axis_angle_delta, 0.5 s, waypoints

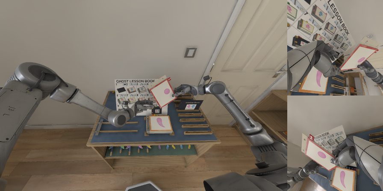R 559 -306 1053, -10 93 -36, 96 -1 -28, 0, tips 17 42 134, 25 58 135, 6 57 135, -11 56 131. L 544 -157 1005, -7 -100 -6, -93 4 38, 37, tips 14 -25 134, 26 -77 135, 7 -77 135, -11 -44 71. Base. Head -12 41. Camera 138 -20 1465, 73 -15 -67, -20 -98 0

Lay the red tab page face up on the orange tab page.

right position: 0.0 0.0 0.0; thumb: 0.1 2.4 -1.0; index: -0.2 -1.3 -0.6; middle: 0.0 -0.5 -0.2; ring: 0.0 -0.1 0.0
left position: -0.2 -1.3 -0.2; rotation: -0.01 0.75 0.66 0.1; gripper: 3.1; thumb: 0.0 -0.2 0.0; index: 0.0 0.2 0.0; middle: 0.0 0.2 0.0; ring: 0.0 0.0 -0.1
base: 0.1 -0.1 0.0
